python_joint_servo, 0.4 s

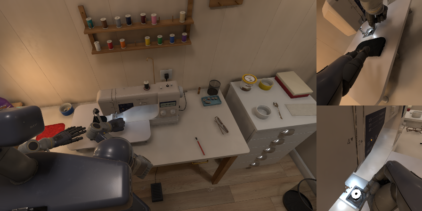R joints 23 21 -68 101 -31 -103 127, 490 -132 832, 57 11 -82, 20 -98 1, 0, tips 21 44 80, 17 48 124, 6 44 74, -10 40 66, -22 38 60. L joints 34 -11 -26 128 30 -86 -49, 363 124 843, 15 -7 -99, -70 70 -15, 29, tips 56 -104 74, 27 -144 97, 4 -153 101, -18 -145 98, -40 -123 85. Torso joints 544. Base. Camera -173 -343 1749, 64 -5 -77, -12 -99 -4
right.servo_j([0.398, 0.364, -1.187, 1.761, -0.541, -1.793, 2.211])
right.gripper.move(0.000)
right.move_thumb(0.021, 0.044, 0.080)
right.move_index(0.017, 0.048, 0.124)
right.move_middle(0.006, 0.044, 0.074)
right.move_ring(-0.010, 0.040, 0.066)
right.move_little(-0.022, 0.038, 0.060)
left.servo_j([0.598, -0.197, -0.445, 2.232, 0.519, -1.509, -0.863])
left.gripper.move(0.029)
left.move_thumb(0.056, -0.104, 0.074)
left.move_index(0.027, -0.144, 0.097)
left.move_middle(0.004, -0.153, 0.101)
left.move_ring(-0.018, -0.145, 0.098)
left.move_little(-0.040, -0.123, 0.085)
torso.move(0.544)
base.move(0.000, 0.000, 0.000)

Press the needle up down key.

right.servo_j([0.401, 0.359, -1.188, 1.747, -0.536, -1.780, 2.215])
right.move_index(0.017, 0.049, 0.125)
right.move_ring(-0.010, 0.040, 0.067)
left.servo_j([0.598, -0.193, -0.446, 2.231, 0.519, -1.511, -0.860])
left.move_index(0.027, -0.143, 0.098)
left.move_little(-0.040, -0.122, 0.085)
